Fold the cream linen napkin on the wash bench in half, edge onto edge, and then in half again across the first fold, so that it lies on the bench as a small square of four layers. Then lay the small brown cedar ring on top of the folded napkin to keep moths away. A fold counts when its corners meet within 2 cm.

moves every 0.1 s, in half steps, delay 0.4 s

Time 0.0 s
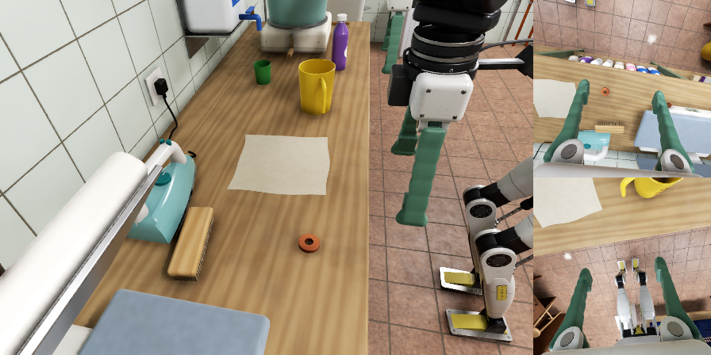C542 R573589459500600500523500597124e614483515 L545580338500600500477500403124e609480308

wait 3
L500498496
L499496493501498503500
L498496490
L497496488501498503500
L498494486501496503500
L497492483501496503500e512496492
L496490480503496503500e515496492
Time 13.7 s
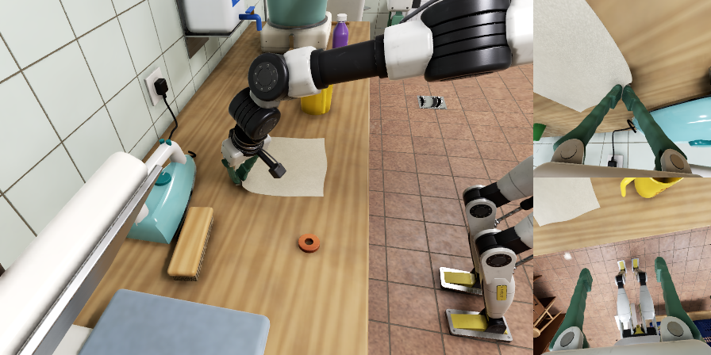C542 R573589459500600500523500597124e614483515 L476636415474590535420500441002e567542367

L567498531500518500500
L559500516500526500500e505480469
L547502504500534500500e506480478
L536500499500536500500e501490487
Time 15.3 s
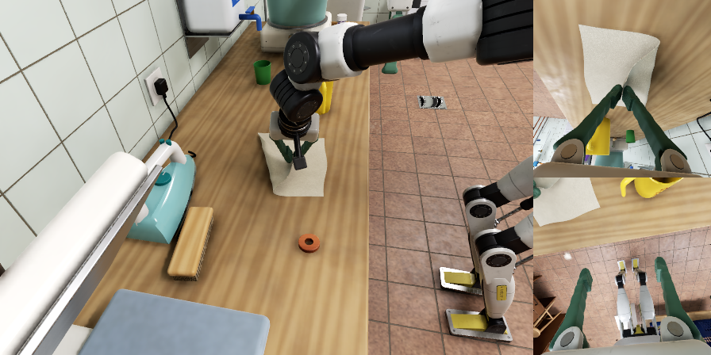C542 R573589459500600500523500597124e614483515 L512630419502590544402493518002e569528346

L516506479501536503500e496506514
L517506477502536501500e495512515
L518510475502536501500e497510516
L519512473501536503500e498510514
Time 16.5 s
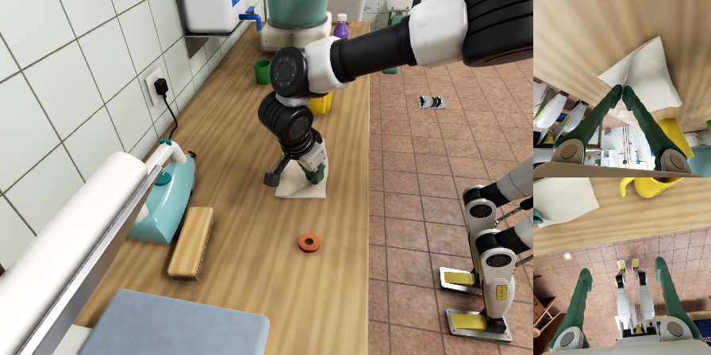C542 R573589459500600500523500597124e614483515 L524636406528589537440486579002e568530352

L500498500500500500534
hold
L500500500
hold
hold
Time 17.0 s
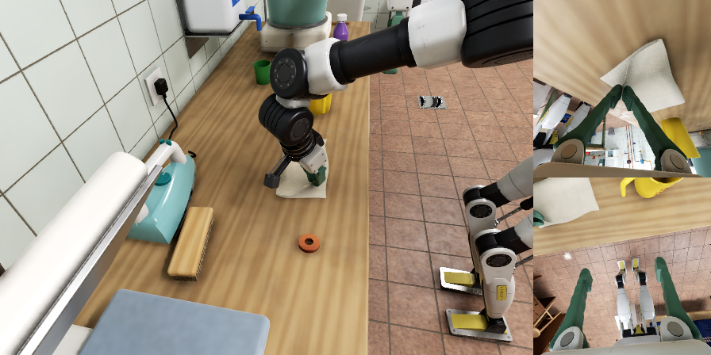C542 R573589459500600500523500597124e614483515 L525636405528589536441486579002e568531352

hold
hold
hold
L505504489495500497500
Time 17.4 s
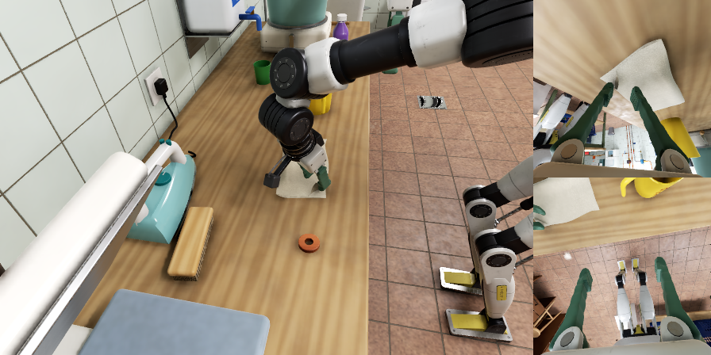C542 R573589459500600500523500597124e614483515 L525636405528589536441486579036e568531352

L513506477491502496500
L517508473490502493500
L522508473488500492493e498510510
L523508469486500491500e499514513
L523504469487500490486e500508515
L524494472489500490500e498498508
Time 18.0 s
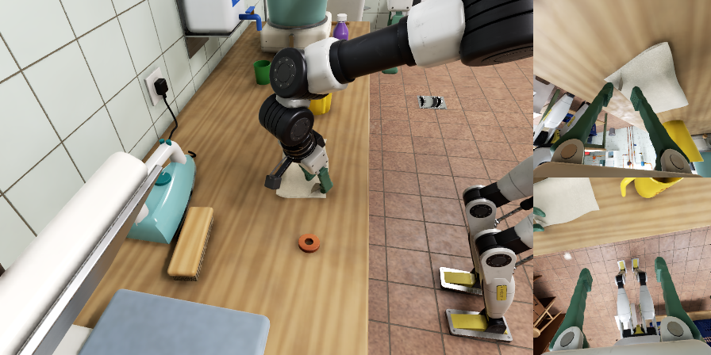C542 R573589459500600500523500597124e614483515 L526637402530590532441491580036e568530353

L522480473490502493500
L508452482496508498503
L494430495502518505500
L473434505508536517500
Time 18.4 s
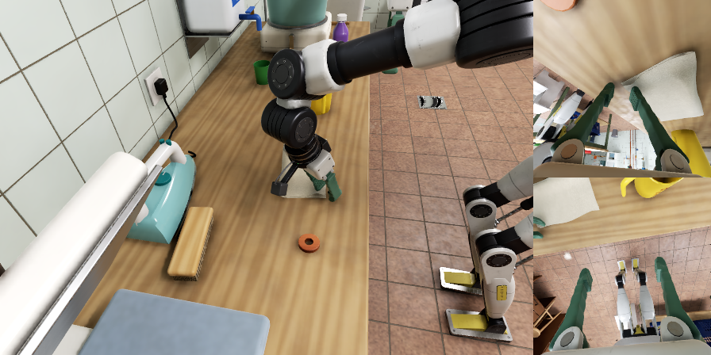C542 R573590459500600500523500597124e614483515 L531638396536590524440502580022e567532354

L459452512511552525500
L452472513510560527500e498482532
L450486512510562527500e497496530
L450498512509562524500e499502535
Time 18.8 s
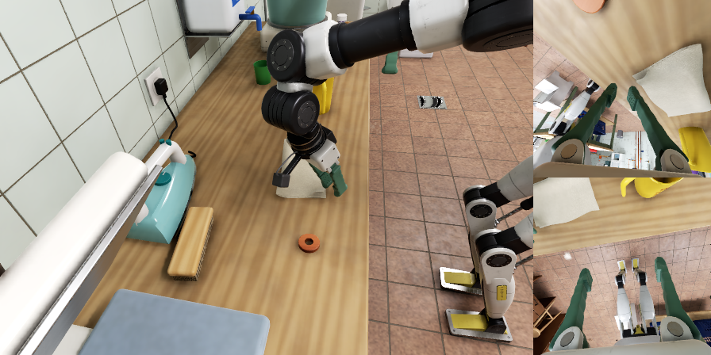C542 R573589459500600500523500597124e614483515 L532627393536591520449502586025e568522354

L448498513506562525500e499500535
L452502513504562524503e496504531
L452502513502564523500e497508530
L448502513501564522500e497510536
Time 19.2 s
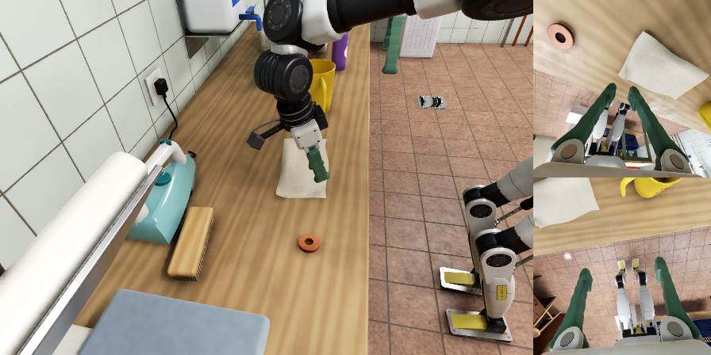C542 R573589459500600500523500597124e614483515 L521621395525596513493488599025e568519362

L451508510497564521500e497518536
L455508512496558518500e499516535
L465512510496550514500e502516529
L470508508497538512500e500514520
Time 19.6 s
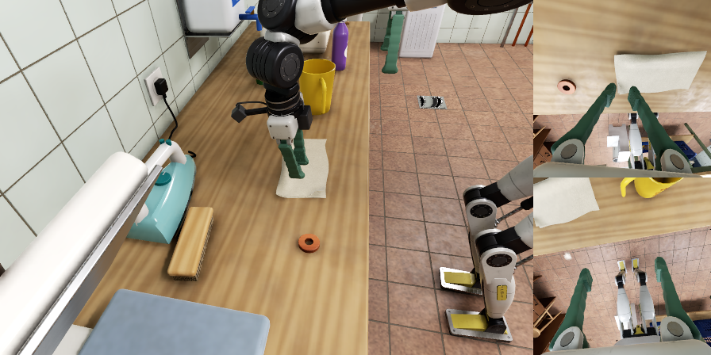C542 R573590459500600500523500597124e614483515 L510622398513599507541488590028e567521370

L480508506498526508500e499514511
L490506502498512504500e501508507
Le500502504
hold
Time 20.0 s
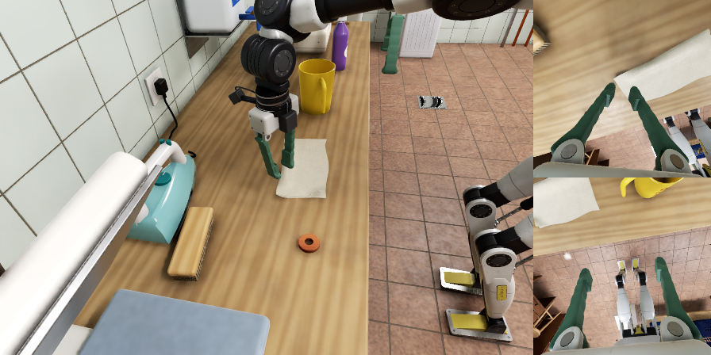C542 R573589459500600500523500597124e614483515 L501623400503600501575497566028e567525376

hold
L505516494
L508534488500498500500
L508546488500496500500
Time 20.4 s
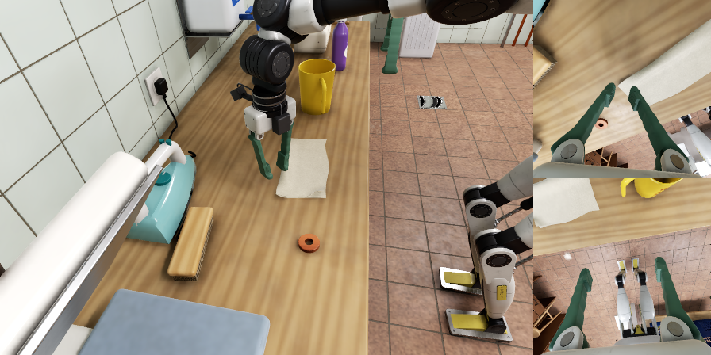C542 R573589459500600500523500597124e614483515 L499624401500600500580500559028e567526378

L507548490
L504540495
L503530499
L500522500e500524500
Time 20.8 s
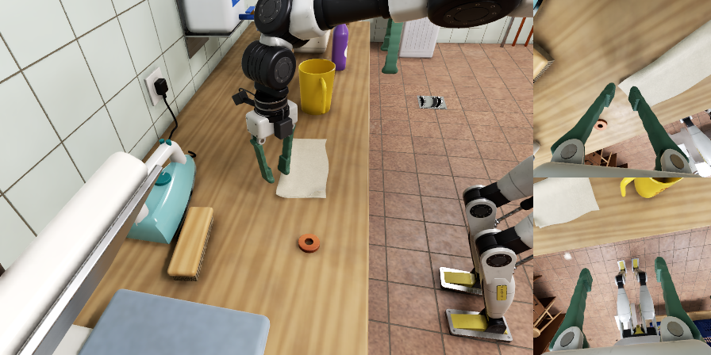C542 R573589459500600500523500597124e614483515 L501629400500600500580500560028e567529375

L500520500e501526503
L500514500500498500500
hold
hold
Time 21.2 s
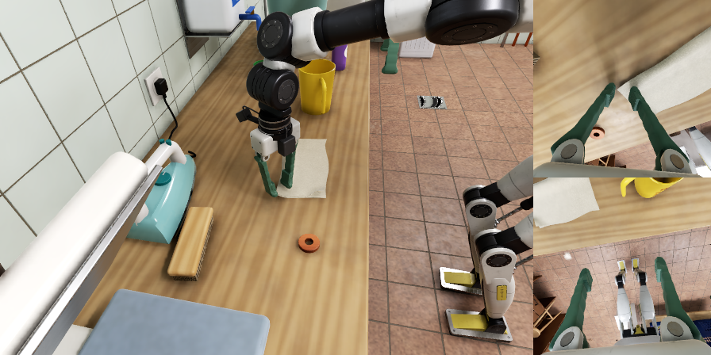C542 R573589459500600500523500597124e614483515 L501637398500600500579500561028e567534374

hold
hold
L500502500
hold
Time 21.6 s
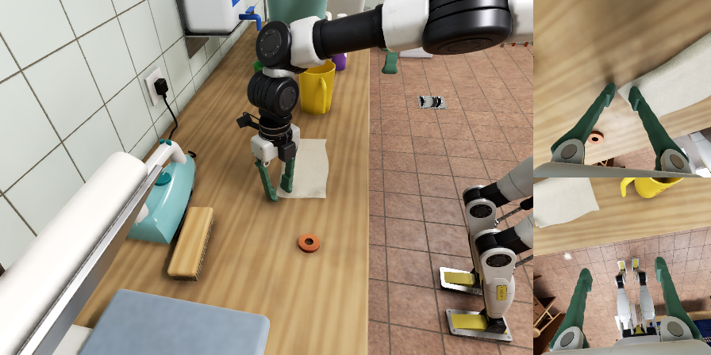C542 R573589459500600500523500597124e614483515 L501640398500600500579500562028e567536375

hold
L500500500
L500502500
L502502501500500500494
L503502503
L505500504500500500488
L506500505
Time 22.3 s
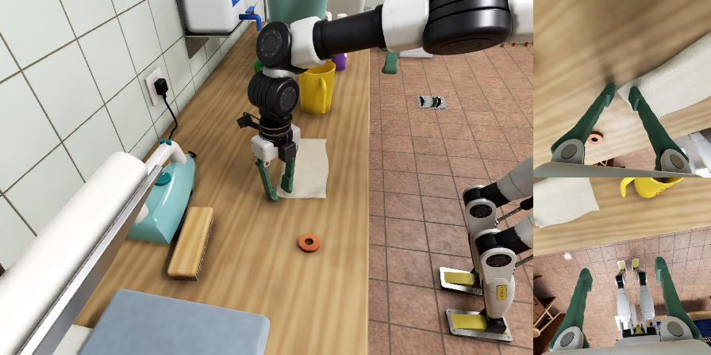C542 R573589459500600500523500597124e614483515 L501640398500600500579500562028e567536375

L506500505500500500492
L506502505500500500492
L505504503
L504502502500500500495
